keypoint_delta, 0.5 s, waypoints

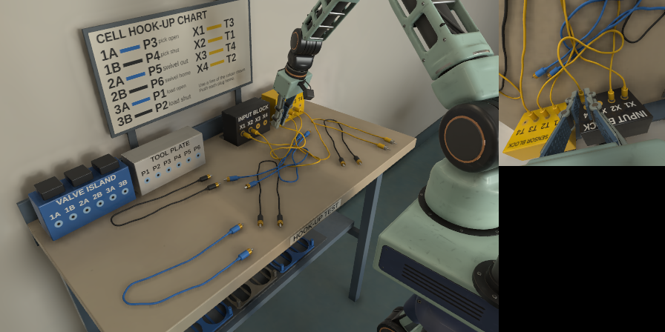R 73 553 1091, -24 94 23, -72 -1 -69, 13. Base. Camera 620, -2 55 83, 100 4 0

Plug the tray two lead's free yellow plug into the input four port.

R494512503491500493509500511 B500500500
